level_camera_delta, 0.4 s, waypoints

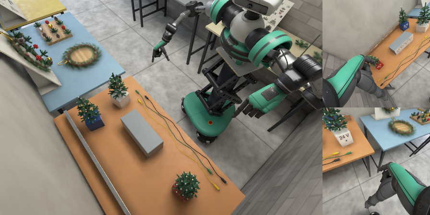R 11 884 940, 17 86 -48, -96 26 12, 72, tips 15 -12 123, 16 105 124, 6 44 74, -10 40 66, -22 39 60. L 335 556 335, 2 100 7, 89 -5 46, 72, tips 15 12 123, 16 -106 124, 6 -44 74, -10 -40 67, -21 -39 59. Base. Camera 1776, 2 85 52, 100 -2 0

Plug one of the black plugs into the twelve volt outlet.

R500500500500500500501t500500500i500500500m500500501r500500500l501500500 L435648518517475496501t500500500i500500500m500500500r500500500l500500500 B500500500
